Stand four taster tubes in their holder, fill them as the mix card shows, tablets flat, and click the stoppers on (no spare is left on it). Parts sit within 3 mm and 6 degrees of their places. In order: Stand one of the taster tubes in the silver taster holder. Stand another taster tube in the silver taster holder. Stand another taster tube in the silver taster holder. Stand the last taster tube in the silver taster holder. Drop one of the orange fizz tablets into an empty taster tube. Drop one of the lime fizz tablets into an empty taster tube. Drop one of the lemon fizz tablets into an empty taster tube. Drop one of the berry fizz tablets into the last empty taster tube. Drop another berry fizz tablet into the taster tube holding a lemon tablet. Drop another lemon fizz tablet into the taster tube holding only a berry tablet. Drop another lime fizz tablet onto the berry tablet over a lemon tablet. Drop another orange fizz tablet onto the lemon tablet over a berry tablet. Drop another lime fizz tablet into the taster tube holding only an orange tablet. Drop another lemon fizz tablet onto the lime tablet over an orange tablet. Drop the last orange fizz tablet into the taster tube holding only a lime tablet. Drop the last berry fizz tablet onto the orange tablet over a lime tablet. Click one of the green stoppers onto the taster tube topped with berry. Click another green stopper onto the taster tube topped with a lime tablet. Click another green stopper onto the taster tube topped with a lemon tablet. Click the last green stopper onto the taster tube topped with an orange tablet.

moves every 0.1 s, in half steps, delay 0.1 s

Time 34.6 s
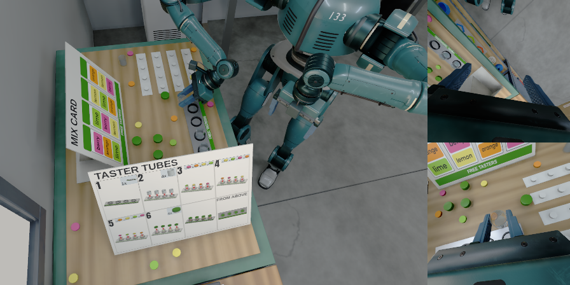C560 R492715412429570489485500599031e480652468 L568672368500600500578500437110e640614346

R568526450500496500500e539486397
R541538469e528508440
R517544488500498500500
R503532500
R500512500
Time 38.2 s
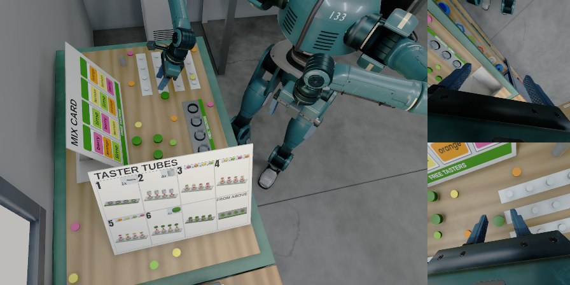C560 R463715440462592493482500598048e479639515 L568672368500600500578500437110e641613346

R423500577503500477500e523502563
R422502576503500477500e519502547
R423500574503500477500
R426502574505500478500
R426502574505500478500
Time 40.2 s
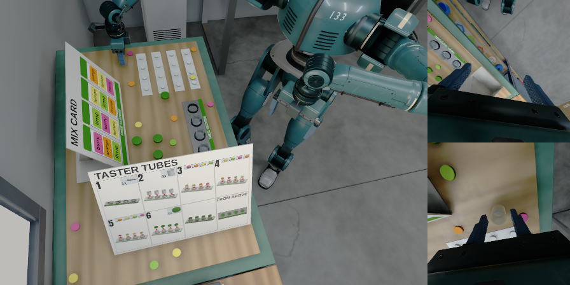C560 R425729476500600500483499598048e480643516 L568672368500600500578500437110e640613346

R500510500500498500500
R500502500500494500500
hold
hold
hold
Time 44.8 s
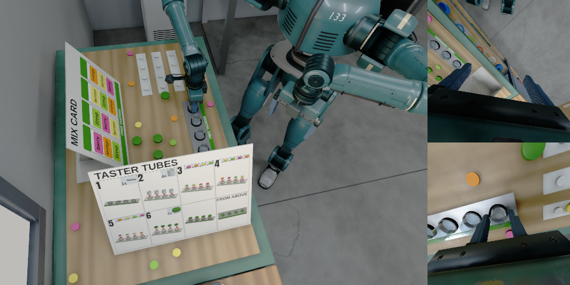C560 R499725420499600500480500598039e476641486 L568672368500600500578500437110e641614346

R450452469e501474493
R430476455
R426504452500500500497
R444526464
R468532479
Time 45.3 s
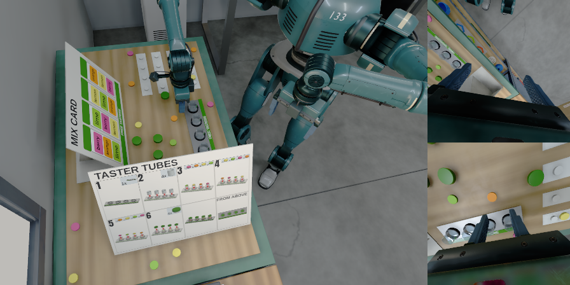C560 R485719411500600500480500598041e476639481 L568672368500600500578500437110e641613346

R488522493
R497508497
hold
hold
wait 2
R500518500
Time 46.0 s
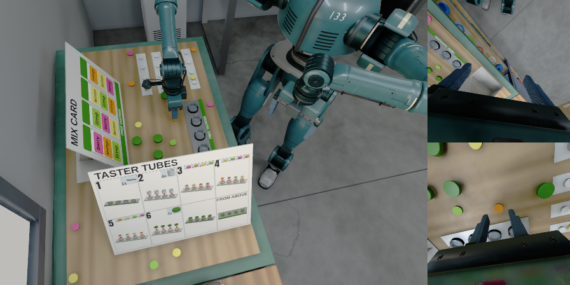C560 R482723409500600500480500598041e476641479 L568672368500600500578500437110e641613346

R500534500502500501500
R502542501
R500538500
R500530500
R499518502500500500477
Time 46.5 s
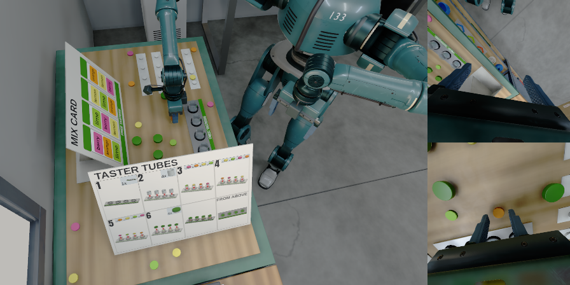C560 R482731409500600500480500598041e477645477 L568672368500600500578500437110e641613346

R500508500500498500500
R500502500500496500500
R500500500500496500500
R500500500
hold
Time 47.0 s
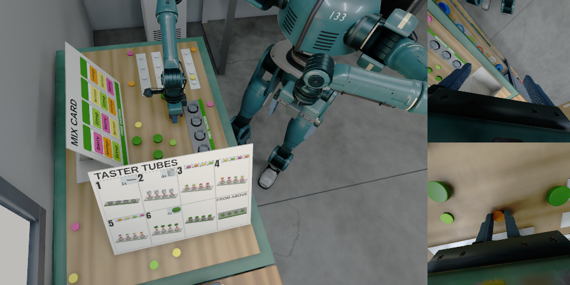C560 R482733409500600500478499598023e477645477 L568672368500600500578500437110e641613346

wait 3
R500476500
R504452501498500499500
R522430495e495460512
R546426491
R572448485
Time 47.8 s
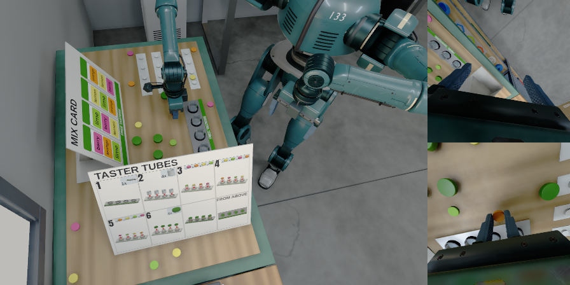C560 R485722409500600499478501598023e476639479 L568672368500600500578500437110e641614346

R589480480
R577510486
R552524491
R524520496
hold
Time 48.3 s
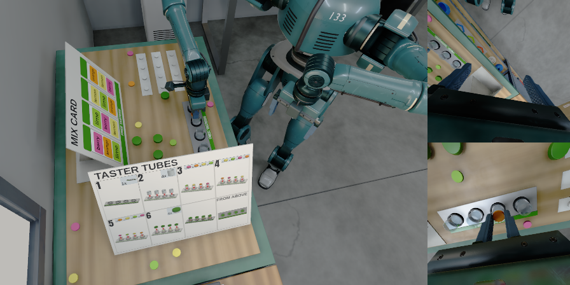C560 R503720406500600500478500598023e478639472 L568672368500600500578500437110e641614346

R500500500
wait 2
R501504498
R501508498
R501512498
R501512498
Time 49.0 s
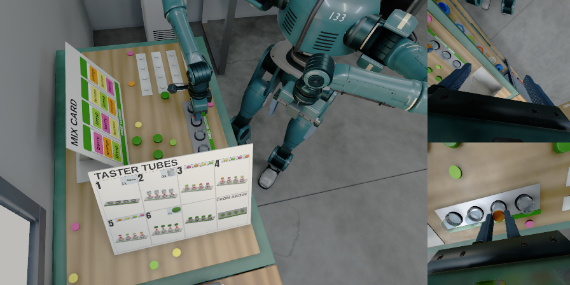C560 R503722405500600500478500598023e478640471 L568672368500600500578500437110e641614346

hold
R500502500499500502500
hold
hold
R500502500500500500515
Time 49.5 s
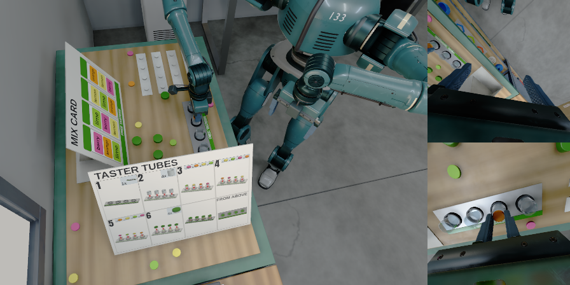C560 R503723405500600499478500598023e478640471 L568672368500600500578500437110e641614346

R500502500500500500509
hold
hold
R498500499500500500508
R490484490
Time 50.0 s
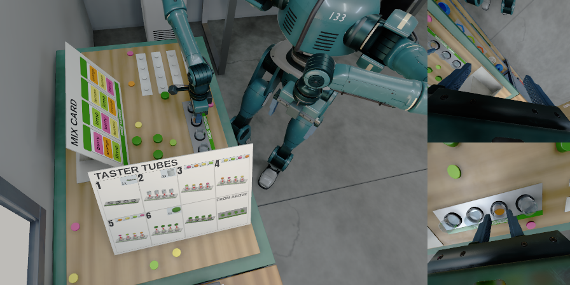C560 R503723405500600499478500598032e478640471 L568672368500600500578500437110e641614346

R478468477
R457468452
R436482429
R427498419
R427512424
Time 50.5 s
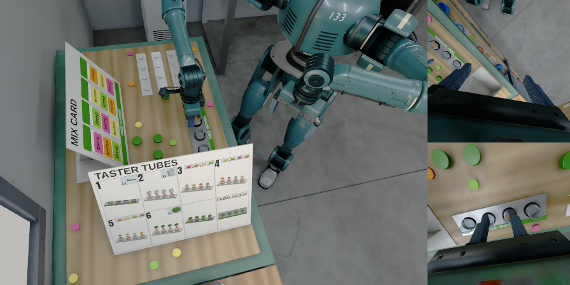C560 R493717393500600500478500598040e481640462 L568672368500600500578500437110e641614346

R447526445
R468532466
R484524484
hold
hold
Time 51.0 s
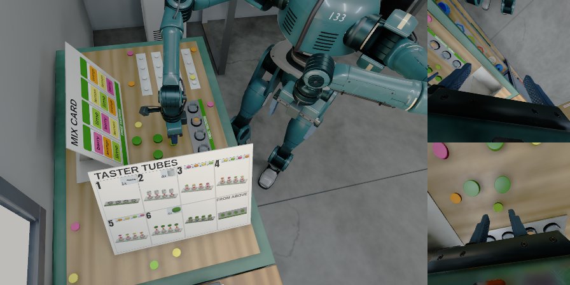C560 R483723383500600500478500598040e485645455 L568672368500600500578500437110e641614346

hold
R498516499
R498534499
R500542500
R500538500
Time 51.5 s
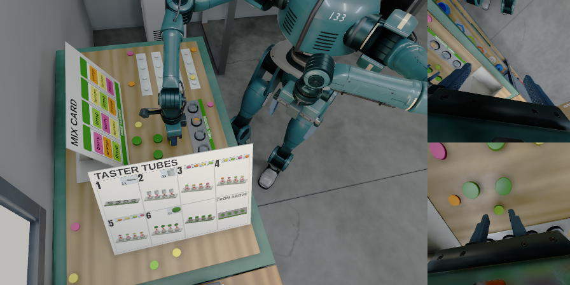C560 R483727383500600500478500598040e486648454 L568672368500600500578500437110e641614346

R500528500
R500518500500498500477
R500508500500496500500
R500502500500496500500
R500500500500496500500
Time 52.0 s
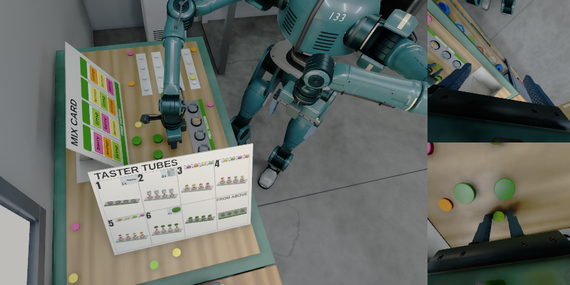C560 R483733383500600500476500597024e486650453 L568672368500600500578500437110e641614346

hold
R500500500
hold
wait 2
R500480500e497482500
R504458498
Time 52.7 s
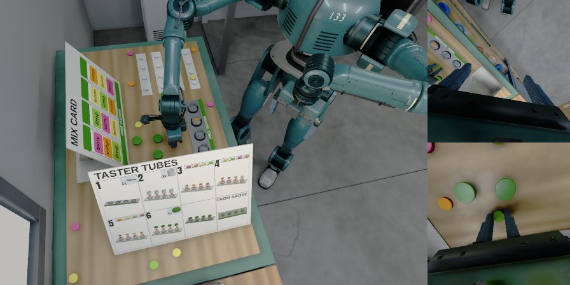C560 R483731383500600500475500597023e486649453 L568672368500600500578500437110e641613346

R521436494
R540430489
R562444481
R583470475
R593492473
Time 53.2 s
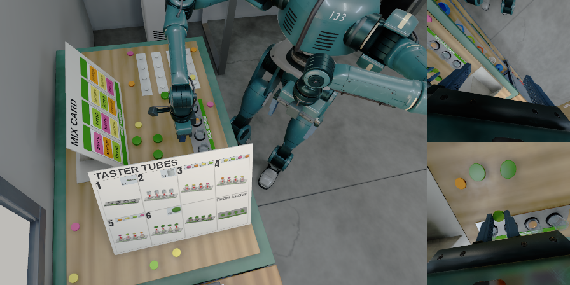C560 R496717379500600500475500597023e487641451 L568672368500600500578500437110e641613346

R586502475
R565514481
R541520488
R519516495
R507506498
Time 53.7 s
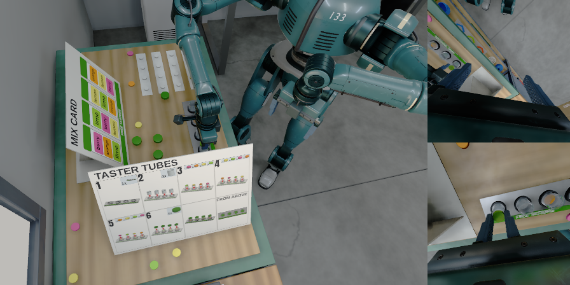C560 R510720375500600500475500597023e491643444 L568672368500600500578500437110e641613346

hold
hold
R500504500
R499510502
R499512502
R500510500
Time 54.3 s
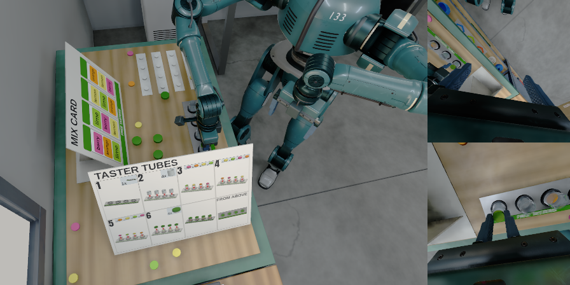C560 R511722375500600500475500597023e491644444 L568672368500600500578500437110e641613346

R500506500
hold
hold
R500500500500500500515
R500500500500500500510
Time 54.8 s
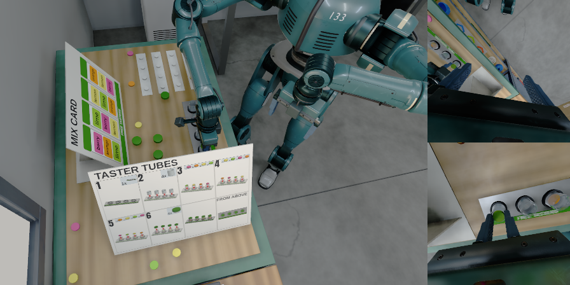C560 R511723375500600500475500597024e491644444 L568672368500600500578500437110e641613346

hold
hold
R497498500500500500508
R488484505
R471472513500500503500
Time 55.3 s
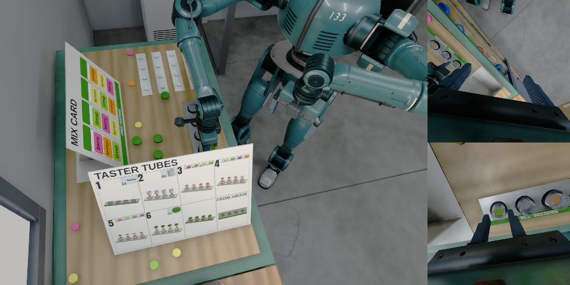C560 R510721376500600500475500597041e491643445 L568672368500600500578500437110e641613346

R440472526499500507500
R413482537498500512500
R400490542498500512500
R397496542497500510500e474488551
R395498543497500510500e476490551
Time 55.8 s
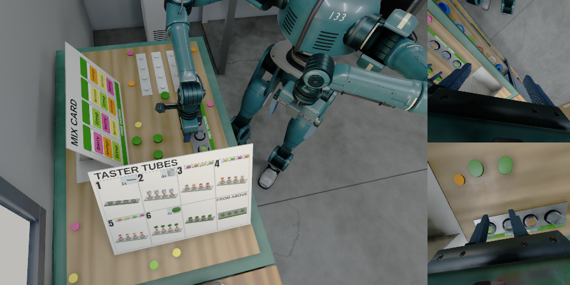C560 R488717384491600498475500597041e484639456 L568672368500600500578500437110e641613346

R396500544497500513500e479492550
R396502544497500513500e482498547
R396500541497500513500e486496543
R397506542498500512500
R404512540498500512500
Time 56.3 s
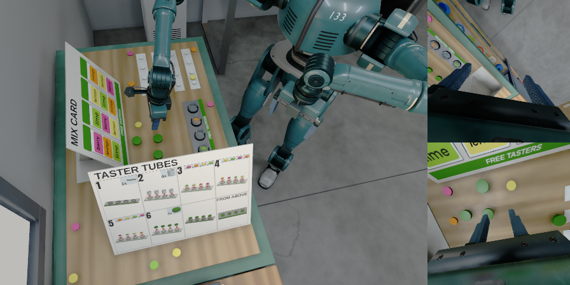C560 R460717395481598495475500597041e479638468 L568672368500600500578500437110e641613346

R426520530498500509500
R452524520499500507500
R477516509
R493506502
hold
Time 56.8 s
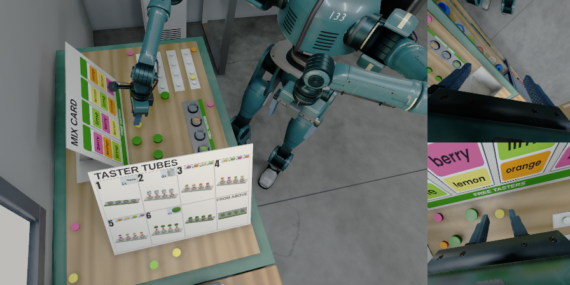C560 R449721400476597494475500597041e478641471 L568672368500600500578500437110e641613346

hold
R500500500
hold
R500510500
R501528498
R503540500
R502542501
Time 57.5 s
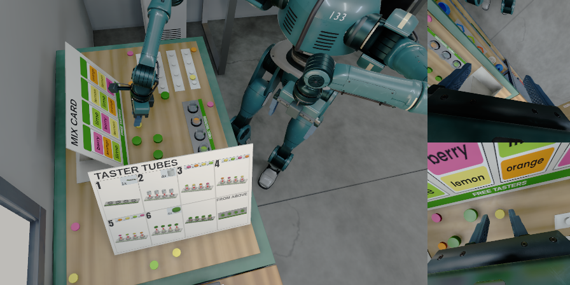C560 R449725399476597494475499597041e479644470 L568672368500600500578500437110e641613346

R502536501
R500524500
R500514500497500500477
R500506500498496499500
R500502500500494500500
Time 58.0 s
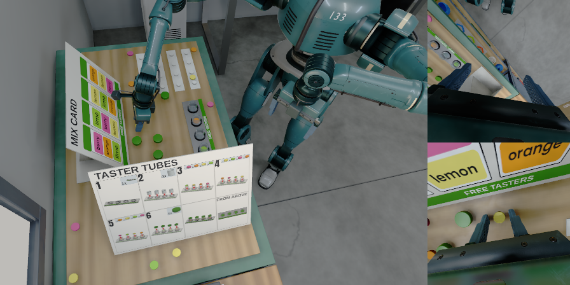C560 R449732400476597493475500597035e479647469 L568672368500600500578500437110e641613346

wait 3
R500500500500500500494
hold
hold
R503478500
R508454499
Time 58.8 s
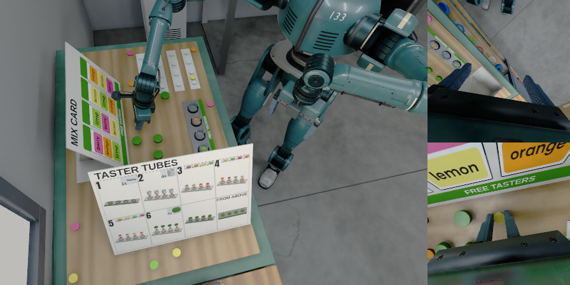C560 R449732400476597493472500596023e479646469 L568672368500600500578500437110e641613346

R531436494
R559436489
R584450484
R596472484e503472490
R603488482
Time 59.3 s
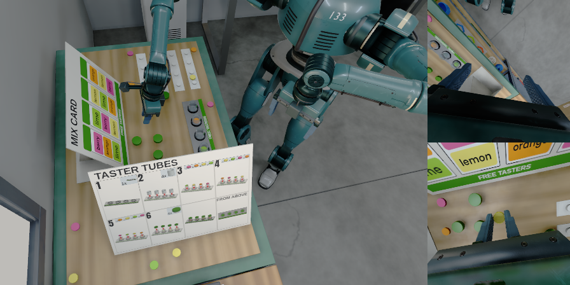C560 R463718397476597493472500596023e478637471 L568672368500600500578500437110e641613346

R605496480
R605500480
R606500481
R606504481
R599508483e520500451
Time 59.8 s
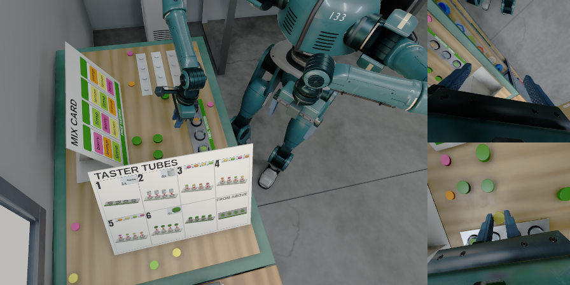C560 R491717393476597493472500596023e481636462 L568672368500600500578500437110e641613346

R577514486e520504454
R553516489e515508466
R528512495e508506484 Le500502500
hold
R500502500
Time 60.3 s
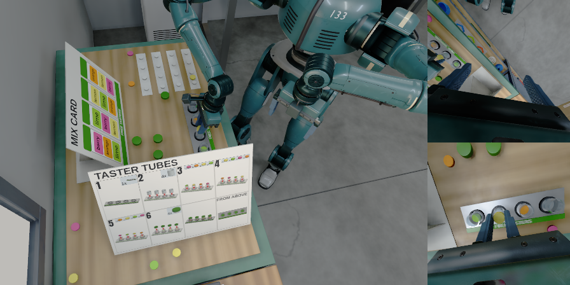C560 R506720390476597493472500596023e485638454 L568673368500600500578500437110e641614346

hold
hold
R498504499
R498508496
R500512497
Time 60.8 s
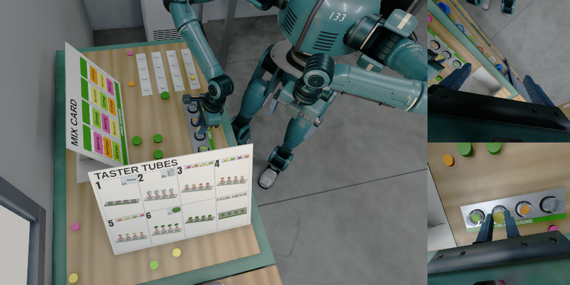C560 R506720390476597493472500596023e485638454 L568672368500600500578500437110e641614346

R498512499
hold
R500502500
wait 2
R500496500
R500492500
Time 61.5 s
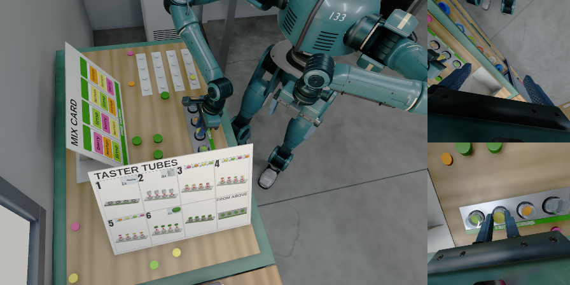C560 R506722390476597493472500596023e485639454 L568672368500600500578500437110e641614346

R500492500
hold
hold
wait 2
R502502501
R502506501
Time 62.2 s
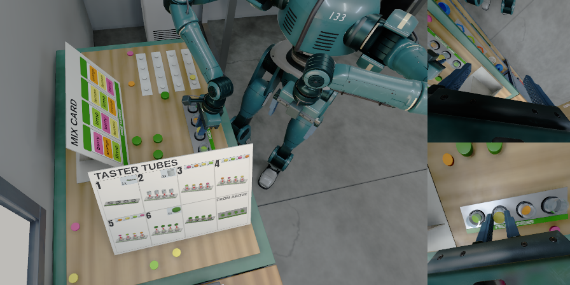C560 R506721390476597493472500596023e485638454 L568672368500600500578500437110e641614346

R500510500
hold
hold
hold
R500502500500500500515
R500502500500500500509
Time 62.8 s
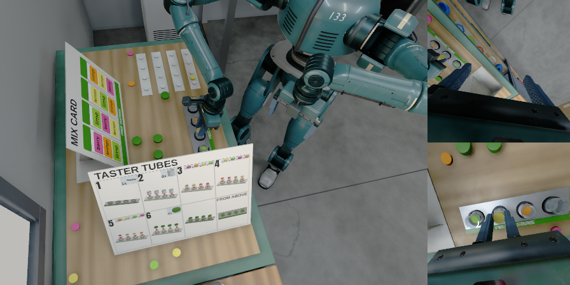C560 R506722390476597493472500596024e485639454 L568672368500600500578500437110e641614346

hold
hold
R495494506500500500508
R486480520500500497500
R468472541
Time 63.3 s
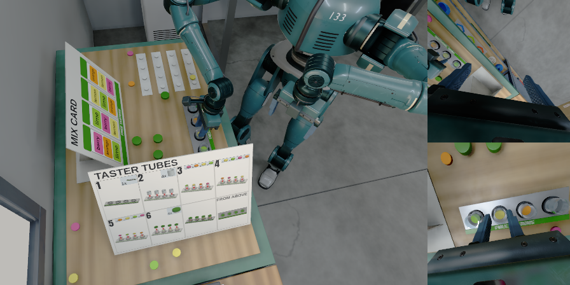C560 R505721391476597493472500596037e484638456 L568672368500600500578500437110e641614346

R451478566501500496500
R438488584502500494500
R435494591502500494500e473488608
R435498591502500494500e482490607
R436500590502500494500e490498606
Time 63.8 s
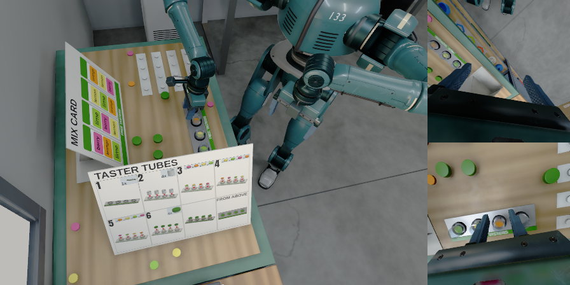C560 R491717410481598494472500596040e476635481 L568672368500600500578500437110e641614346

R435502589504500493500e497502604
R436502590504500493500e504504605
R433500590502500494500e511504603
R435500591502500494500e518506595
R433500590502502494500e521510585
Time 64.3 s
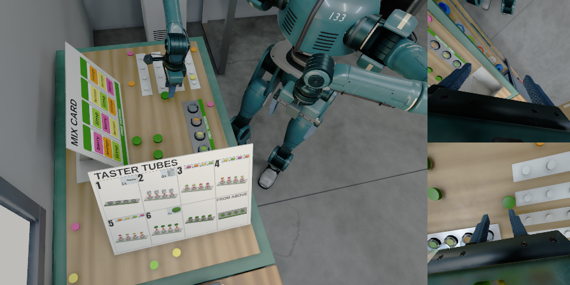C560 R473717434487599496472500596040e477636508 L568672368500600500578500437110e641614346

R433500590502502494500e526508581
R434502593502500494500
R433500590502500494500
R433500590502500494500
R435500591502500494500
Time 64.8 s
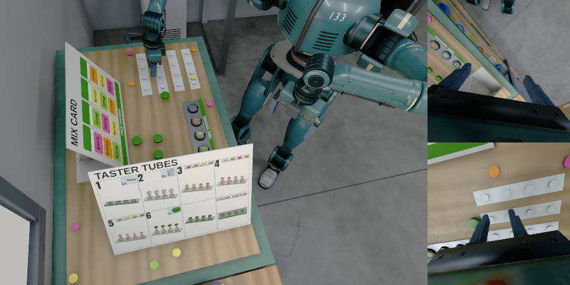C560 R455717457493600497473501596040e484639527 L568672368500600500578500437110e641614346

R435500591502500494500
R435500589504500495500
R436506587504500495500
R439512587502500494500
R448520576501500496500
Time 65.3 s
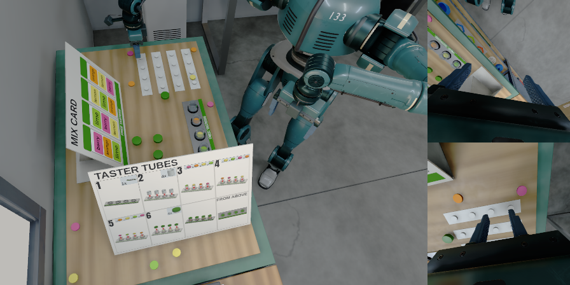C560 R438718480498600499473500596040e488640533 L568672368500600500578500437110e641614346

R462530552
R478526526
R491514511
R497502503500500500500
R500500500
